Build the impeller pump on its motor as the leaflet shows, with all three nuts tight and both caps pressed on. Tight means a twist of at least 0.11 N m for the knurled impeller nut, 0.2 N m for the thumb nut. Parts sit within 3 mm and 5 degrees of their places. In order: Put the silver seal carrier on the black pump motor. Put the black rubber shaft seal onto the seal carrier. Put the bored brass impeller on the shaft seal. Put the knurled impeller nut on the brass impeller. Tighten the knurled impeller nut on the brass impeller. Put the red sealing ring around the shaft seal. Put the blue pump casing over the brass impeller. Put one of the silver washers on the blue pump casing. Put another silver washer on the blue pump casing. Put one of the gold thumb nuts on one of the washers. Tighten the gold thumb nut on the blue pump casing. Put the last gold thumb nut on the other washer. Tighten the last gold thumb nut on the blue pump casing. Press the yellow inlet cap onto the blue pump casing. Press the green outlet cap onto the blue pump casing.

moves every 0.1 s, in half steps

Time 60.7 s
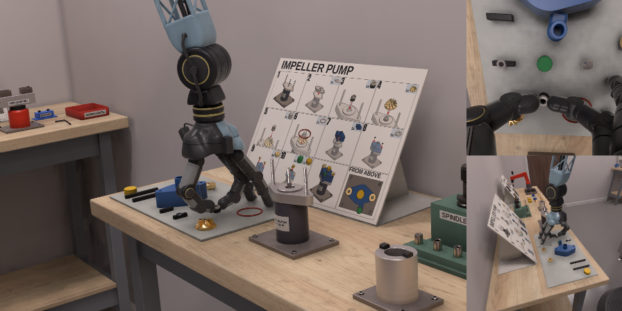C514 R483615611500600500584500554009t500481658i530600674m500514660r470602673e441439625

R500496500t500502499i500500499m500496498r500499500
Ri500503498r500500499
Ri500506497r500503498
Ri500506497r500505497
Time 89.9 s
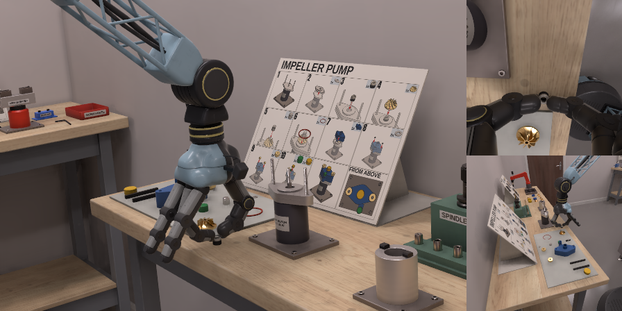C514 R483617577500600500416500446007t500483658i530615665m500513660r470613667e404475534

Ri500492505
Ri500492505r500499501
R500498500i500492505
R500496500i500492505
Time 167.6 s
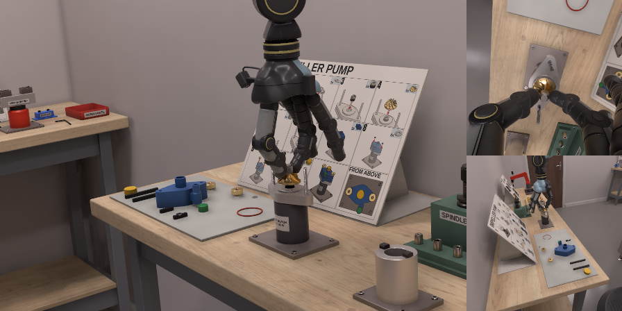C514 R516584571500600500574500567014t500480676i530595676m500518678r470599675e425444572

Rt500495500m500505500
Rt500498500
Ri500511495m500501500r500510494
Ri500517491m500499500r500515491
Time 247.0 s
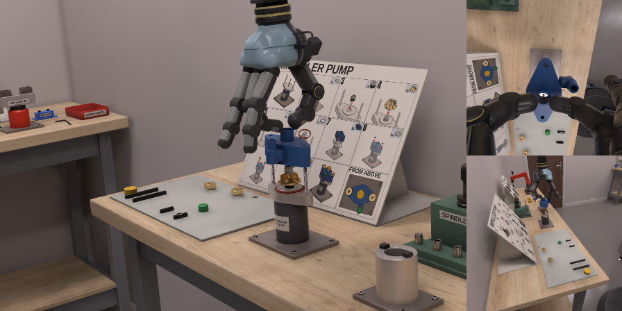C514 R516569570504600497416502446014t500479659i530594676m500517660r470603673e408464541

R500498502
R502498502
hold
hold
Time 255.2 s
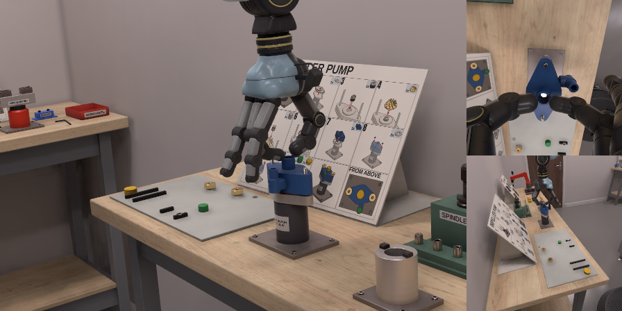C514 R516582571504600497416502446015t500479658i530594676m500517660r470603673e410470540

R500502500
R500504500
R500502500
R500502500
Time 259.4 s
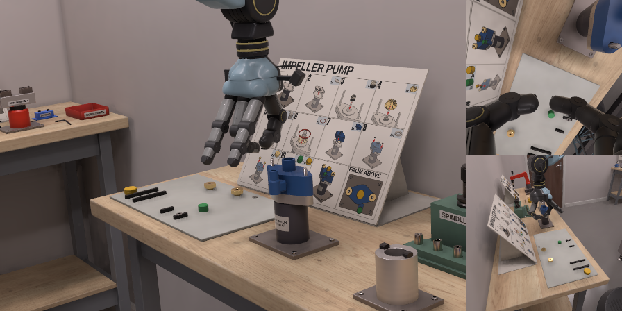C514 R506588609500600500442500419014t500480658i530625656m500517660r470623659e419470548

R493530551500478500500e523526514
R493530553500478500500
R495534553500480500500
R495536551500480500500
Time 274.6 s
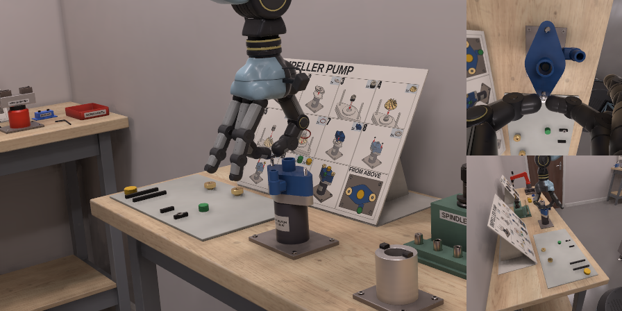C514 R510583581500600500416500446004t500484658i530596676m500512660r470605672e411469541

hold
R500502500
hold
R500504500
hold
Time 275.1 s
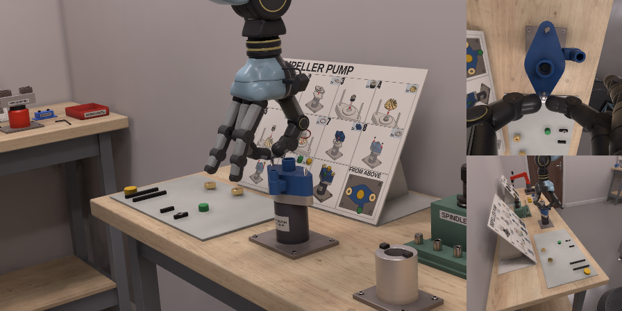C514 R510584580500600500416500446004t500484658i530596676m500512660r470605672e411469541

R498504500
hold
R500504500
hold
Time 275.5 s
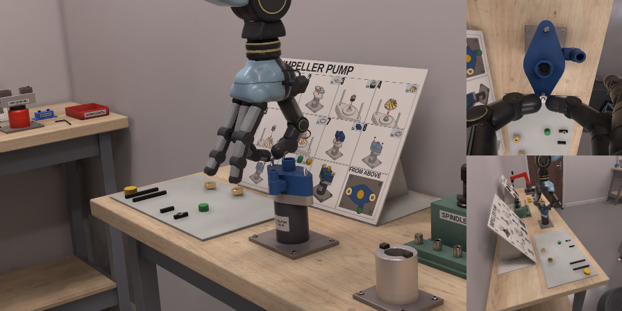C514 R510584580500600500416500446004t500484658i530596676m500512660r470605672e411470541

R500502500
hold
hold
R502502500
R502504500
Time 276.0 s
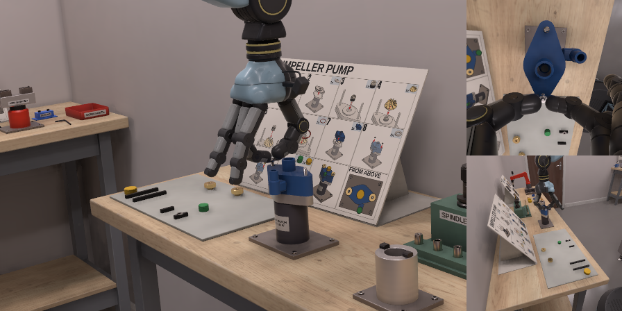C514 R510585580500600500416500446004t500484658i530596676m500512660r470605672e411470541

R500506500
R500506500
hold
hold
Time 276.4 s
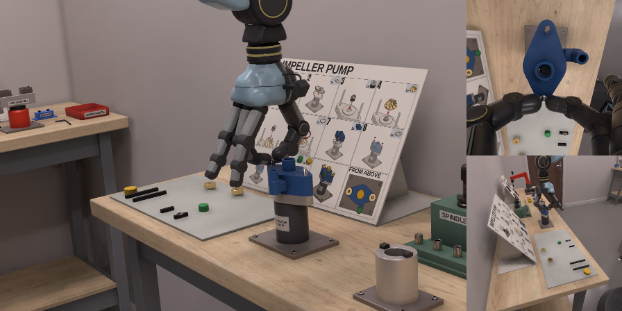C514 R510586580500600500416500446004t500484658i530596676m500512660r470605672e411471541

hold
Rt500502499m500496498r500501499
Rt500501500m500499500r500501500
Rt500499500m500501500
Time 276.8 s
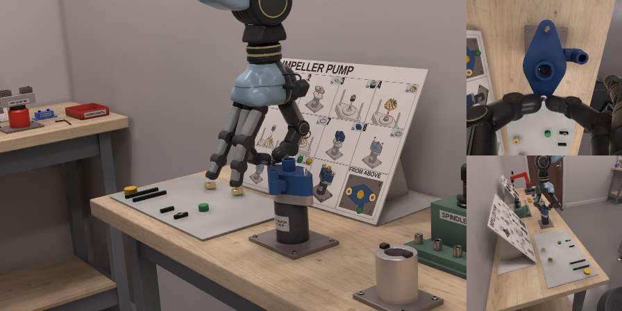C514 R510586580500600500416500446004t500484658i530596676m500512661r470604673e411471541

Rr500502499
Rt500498500m500502500
Rt500496500i500512494m500505500r500508495
Ri500517491m500505500r500510493
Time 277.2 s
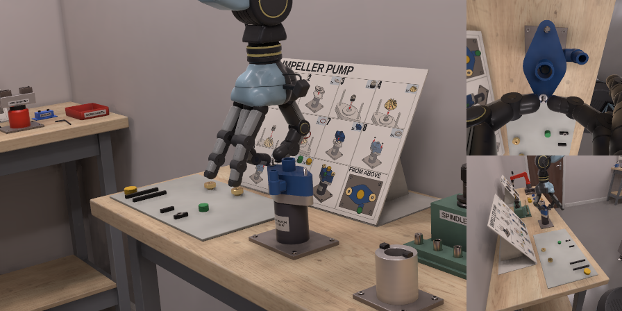C514 R510586580500600500416500446010t500481658i530602673m500515660r470609669e411471541

Rt500498500i500516490r500513490
Ri500512491r500512491
Ri500510493r500509493
Ri500511491r500505495
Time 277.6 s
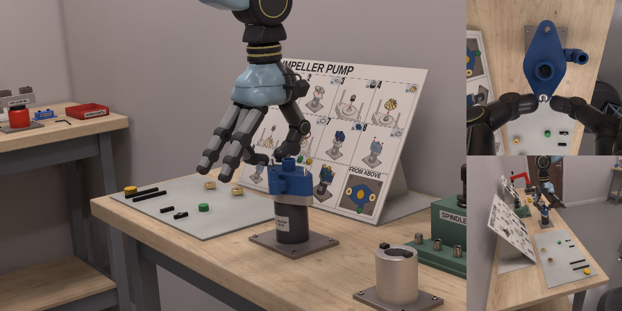C514 R510586580500600500416500446014t500480658i530618662m500518661r470623659e411471541

Rr500503497
Rr500503497
Rr500505496
Ri500501499
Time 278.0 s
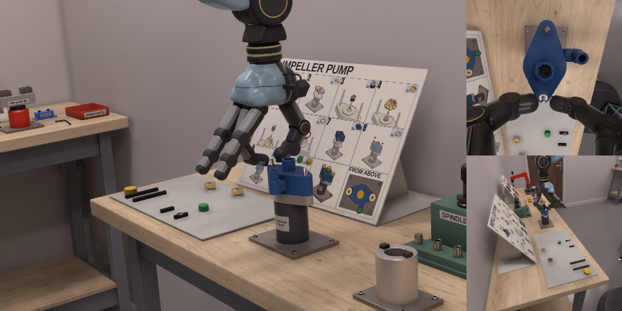C514 R510586580500600500416500446014t500480658i530624657m500518661r470623658e411471541

R500490500
R498474502r500501499
R498462504
R496458504
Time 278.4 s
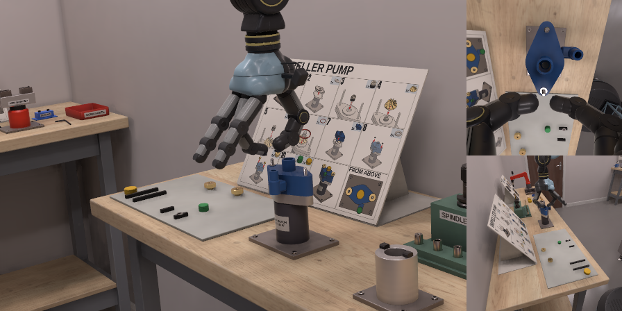C514 R510580581500600500416500446014t500480658i530624657m500518661r470625657e410468541

R498468502
R500484500
R500496500
hold
hold
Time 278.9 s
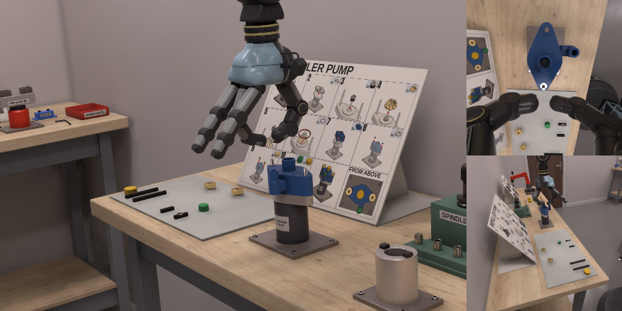C514 R510577581500600500416500446014t500480658i530624657m500518661r470625657e409465541

R491500507500492500500
R481502516500482500500
R472504523500472500500
R466504525500466500500
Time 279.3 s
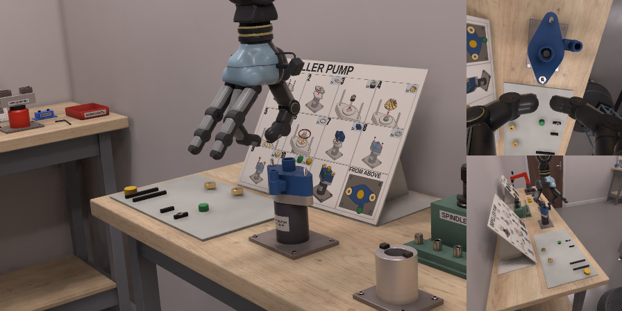C514 R506578584500600500423500436014t500480658i530624657m500518661r470625657e408465541

R465508528500464500500
R463514528500464500500e486508485
R462520526500464500500
R464524524500464500500
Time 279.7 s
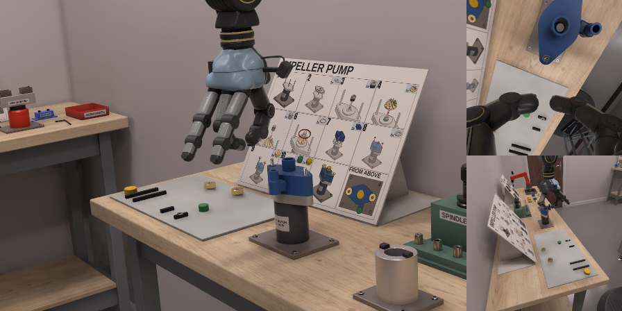C514 R498580589500600500442500418014t500480658i530624657m500518661r470625657e405466538

R464526524500464500500
R464528526500464502500
R464528526502464502500
R466528525502464500500
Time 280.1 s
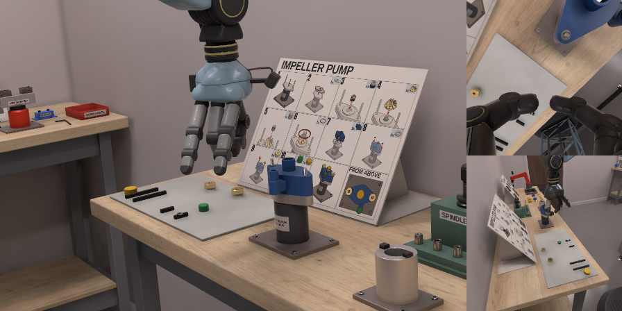C514 R491586594500600500466500406014t500480658i530624657m500518661r470625657e404468536

R466526525500464500500
R464526526500464500500
R464528526500464500500e497520492
R464530524500464500500
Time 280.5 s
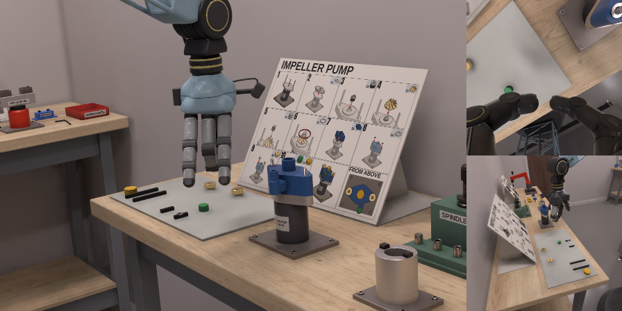C514 R484592600500600500493500400014t500480658i530624657m500518661r470625657e403471535

R466528525500464502500
R467526527500464500500
R467524527500464500500
R464524526500464500500
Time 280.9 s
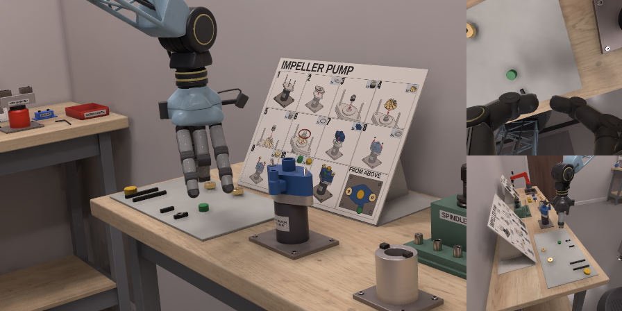C514 R476598605500600500520500402014t500480658i530624657m500518661r470625657e404473534

R464526526500464500500e502518496
R464530526500464500500
R464530526500464502500
R466532525500466502500
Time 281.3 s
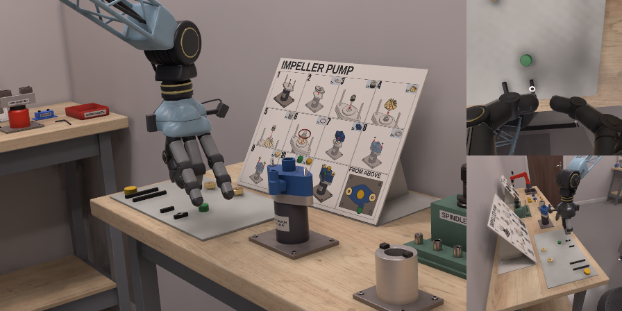C514 R469604610500600500545500411014t500480658i530624657m500518661r470625657e405476534

R472540523500478500500
R479546514
R489538507e506532497
R496526502
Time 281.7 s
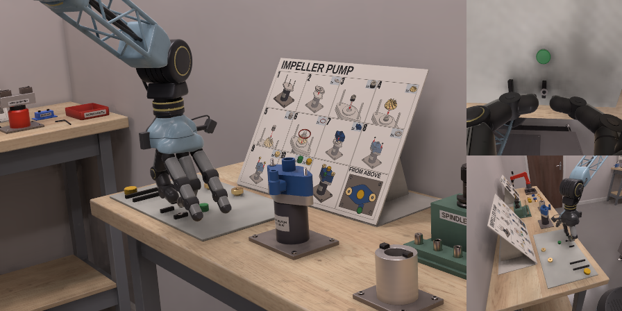C514 R464612614500600500554500416014t500480658i530624657m500518661r470625657e407482534

R500512500
R500504500
hold
hold
R500502500
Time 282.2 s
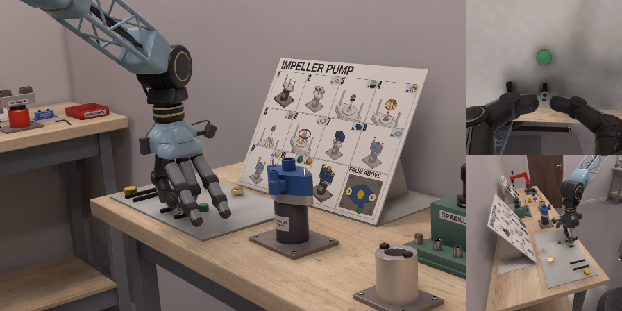C514 R464614614500600500553500415014t500480658i530624657m500518661r470625657e407483534

R500504500
R500506500
R502508498
R502508500
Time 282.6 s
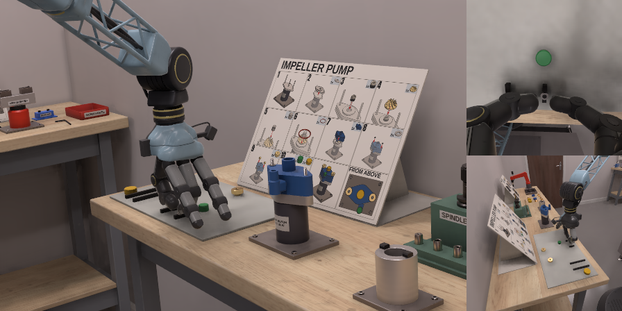C514 R465615613500600500553500415014t500480658i530624657m500518661r470625657e408484534

R500508500
R500506500
R500504500
R500502500
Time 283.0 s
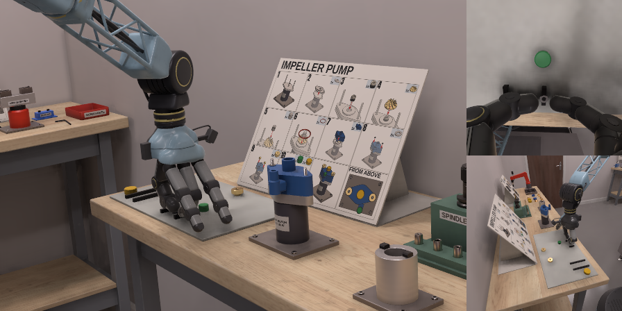C514 R465617613500600500553500415014t500480658i530624657m500518661r470625657e408485535

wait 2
Rt500502500m500498500
Rt500505500m500494500
Rt500505500
R500500500t500504500m500494500
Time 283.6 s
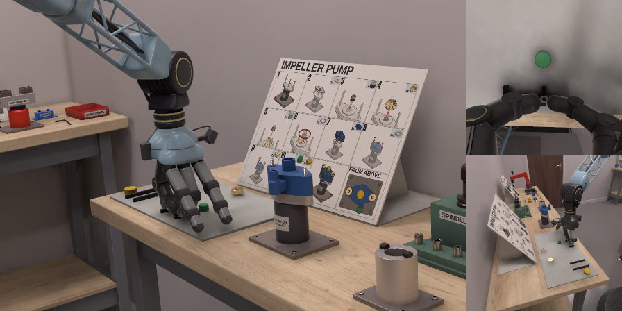C514 R465617613500600500553500415006t500484658i530624657m500513661r470625657e408485535

Rt500504500m500494500
Rt500499500m500499499
Rt500501498i500498502m500496497r500498502
Rt500501498i500494505m500495496r500495504
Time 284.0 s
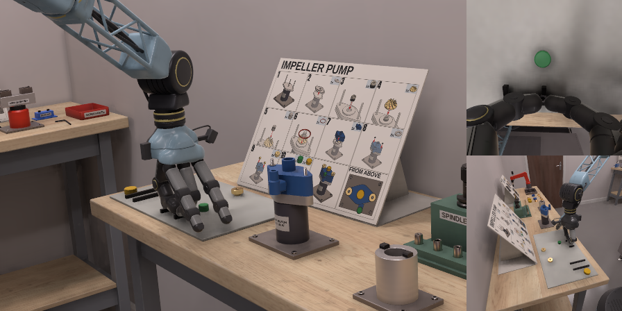C514 R465617613500600500553500415002t500485658i530624657m500510660r470625657e408485534

Ri500493506m500496498r500494505
Rt500503499i500492506r500494505
Ri500492506r500492506
Ri500492506
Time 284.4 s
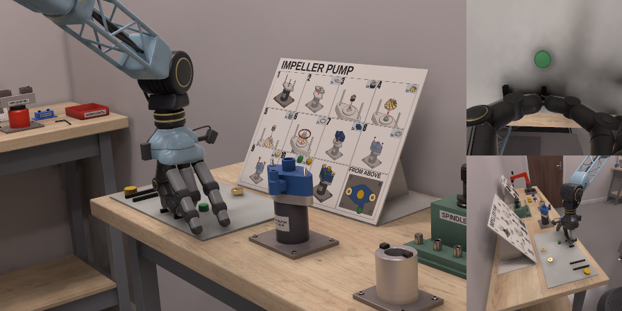C514 R465617613500600500553500415002t500485657i530615664m500510660r470617664e408485534

hold
Ri500496503r500495503
hold
hold
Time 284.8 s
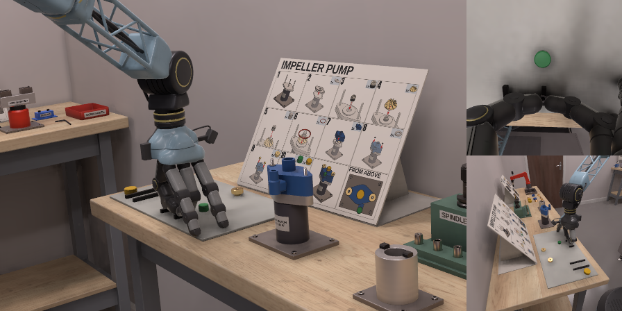C514 R465617613500600500553500415002t500485658i530610668m500510660r470610668e408485535

R500496500
R500492500
R500488500
R500486500
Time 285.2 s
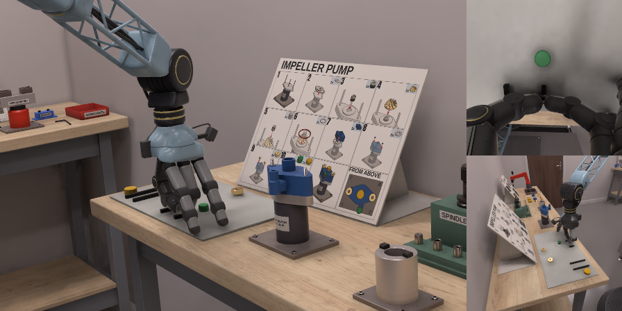C514 R465615613500600500553500415002t500485658i530609669m500510660r470609668e408484535

R500484500
R500484502
R500488502
R500492500
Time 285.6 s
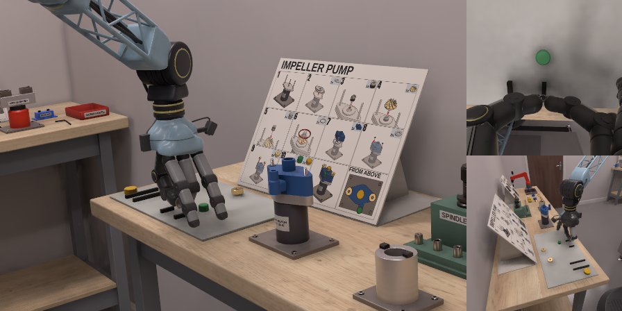C514 R465612614500600500553500415002t500485658i530609669m500510660r470609668e407481535

hold
hold
hold
R504484500
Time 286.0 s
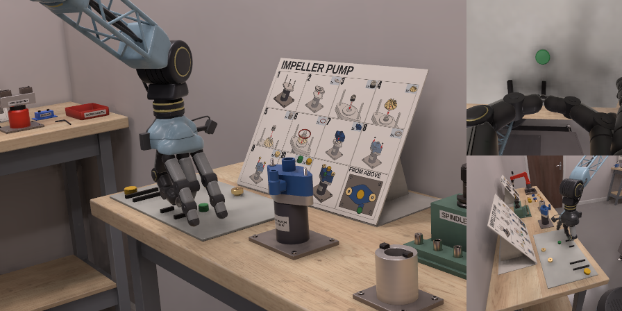C514 R465612613500600500553500415002t500485658i530609669m500510660r470609669e407481535

R508466497e490484497
R511452493
R513450489
R523454484500512500500
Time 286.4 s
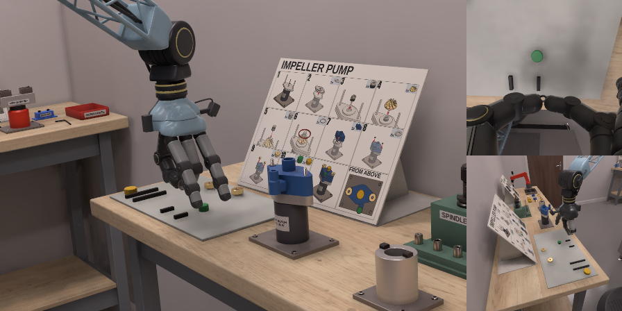C514 R467602612500600500553500415002t500485658i530609669m500510660r470609669e404476534

R526464479502524502500
R529470473500532500500
R531474471500536500500e494490497
R533476473500536500500
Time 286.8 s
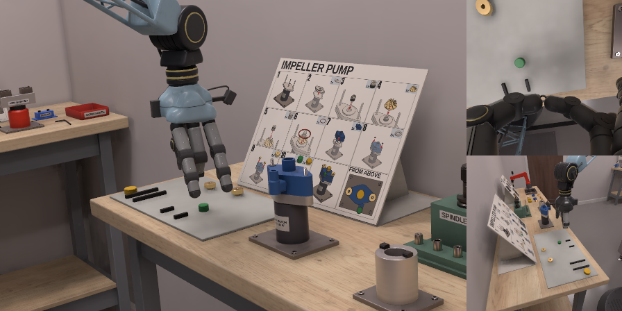C514 R474596606500600500531500405002t500485658i530609669m500510660r470609669e402472534

R533478473500536500500
R531478473500536500500
R529476473500534500500
R531474471500534500500
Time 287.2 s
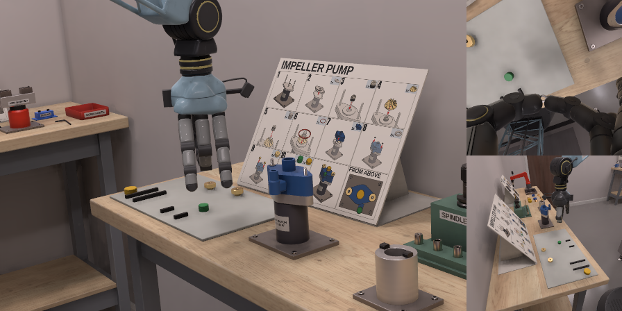C514 R481591600500600501505501400002t500485658i530609669m500510660r470609669e402469534

R531474471498536500500e496490502
R531474473498536498500
R532474475500536498500
R532474475500536500500
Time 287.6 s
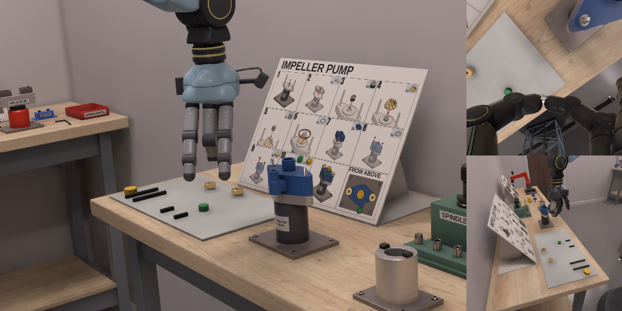C514 R487585594500600500478500402002t500485658i530609669m500510660r470609669e401467535

R532476475500536500500
R532476475500534500500
R531474473500534500500
R533474471500536500500
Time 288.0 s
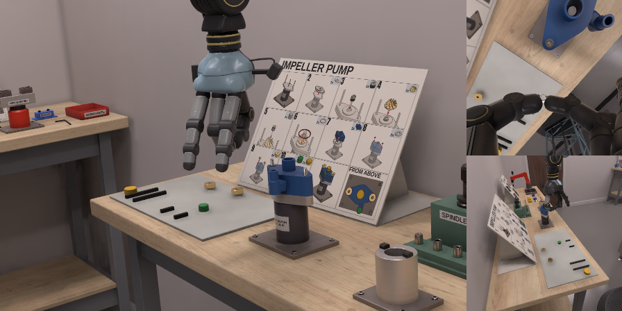C514 R494580589500600500454500411002t500485658i530609669m500510660r470609669e402464536

R533476471500536500500
R533478471498534500500
R533482471498532498500
R539488468500526498500
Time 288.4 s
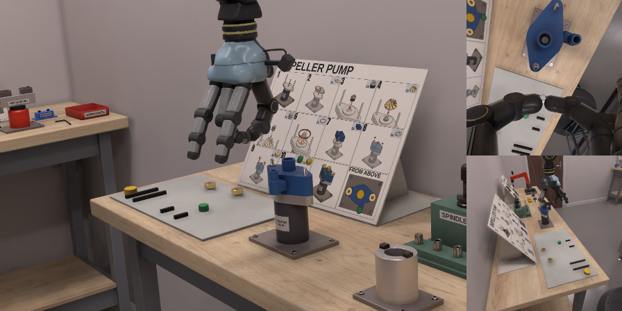C514 R501576583500600500434500425002t500485658i530609669m500510660r470609669e404462538

R542492462500518500500e514518503
R544498457500516500500
R544500455500516500500
R542500456498516498500
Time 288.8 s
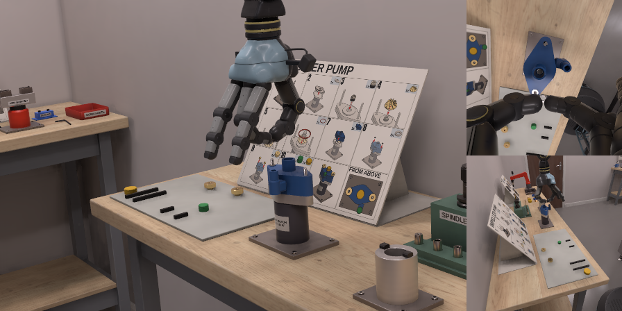C514 R511575574500600501425500434001t500485658i530609669m500510660r470609669e407466539

R542500456498516498500
R544500455500516500500
R542502456500516500500
R535512464498512498500
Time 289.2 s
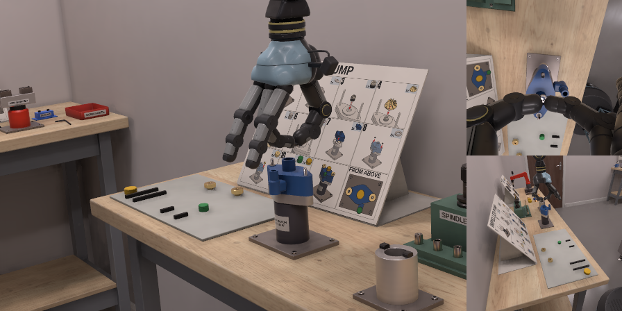C514 R520576564500600501418500443001t500485658i530609669m500510660r470609669e411470541

R526522475498510498500
R513526487
R503522494
R500512500
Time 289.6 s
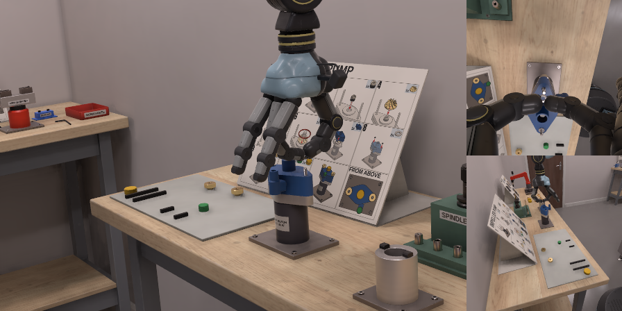C514 R522581562500600500416500446001t500485658i530609669m500510660r470609669e414474542

hold
hold
hold
R498504498
R498510498
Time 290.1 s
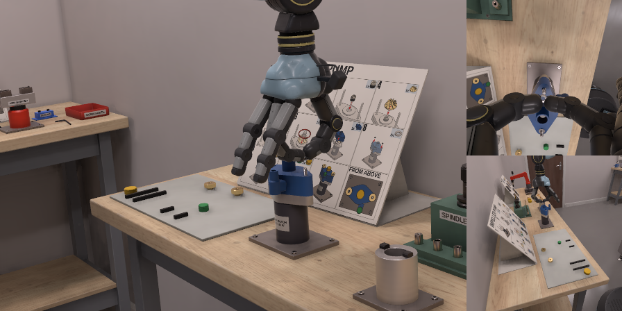C514 R522581562500600500416500446001t500485658i530609669m500510660r470609669e414475542

R500512498
R500510500
R500506500
hold
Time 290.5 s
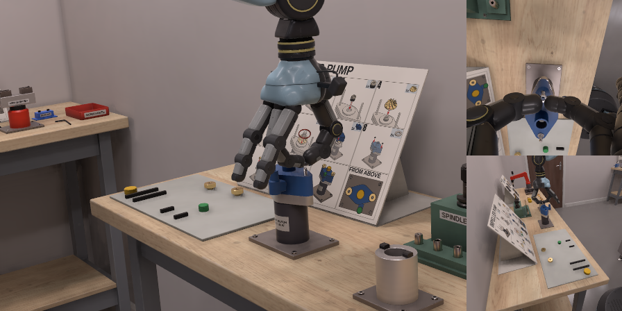C514 R522583561500600500416500446001t500485658i530609669m500510660r470609669e414476542

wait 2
R500500502
hold
R500502502
R500504500
R500504500
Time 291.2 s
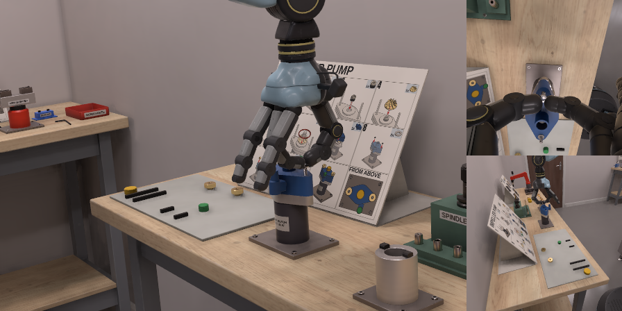C514 R522584561500600500416500446001t500485658i530609669m500510660r470609669e415476542

R500504500
hold
R500504500
hold
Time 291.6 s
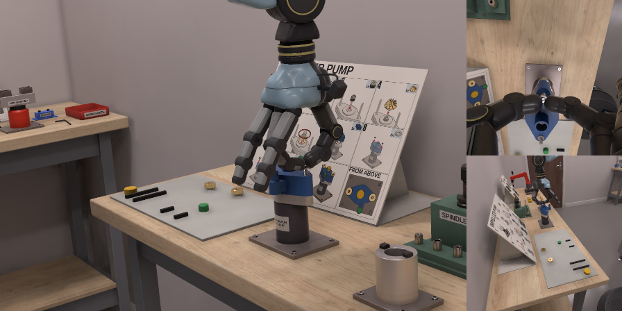C514 R522584561500600500416500446001t500485658i530609669m500510660r470609669e415477542

R502504500
R502504500
R500502500
R500502500
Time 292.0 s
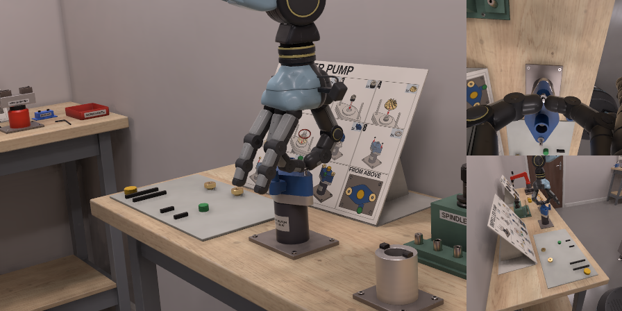C514 R522585561500600500416500446001t500486657i530609669m500510660r470609669e415477542

R500502500
hold
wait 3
R500502500
hold
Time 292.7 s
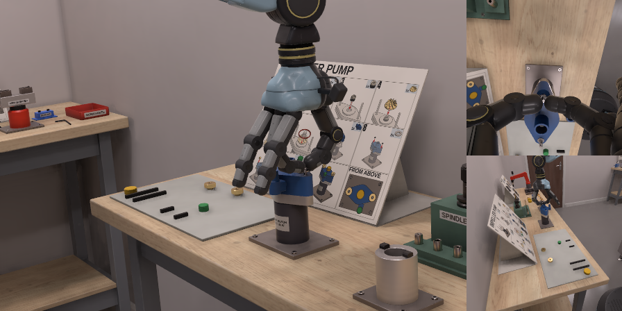C514 R522586561500600500416500446001t500486658i530609669m500510660r470609669e415477542

hold
hold
Rm500497499r500499501
Rt500501500m500499500r500499500
Rt500499500m500501500r500500499
